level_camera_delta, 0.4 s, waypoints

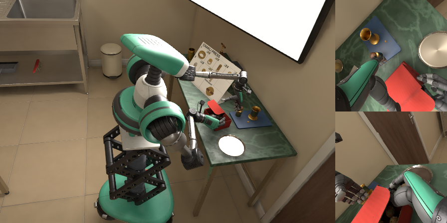R 446 1060 1089, 75 32 58, 61 1 -79, 0, tips 15 38 124, 24 51 126, 7 51 125, -10 43 56, -22 42 51. L 486 1025 1170, -62 78 -13, -76 -63 -17, 96, tips 15 36 107, 21 -129 107, 4 -130 108, -13 -128 106, -30 -122 87. Base. Camera 1920, 7 68 73, 100 -10 0

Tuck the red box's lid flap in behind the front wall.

R500500500500500500500t502517494i498491496m499494497r500500500l500500500 L467520500499478501500t500493505i500504504m500505504r500504504l501502502 B500500500
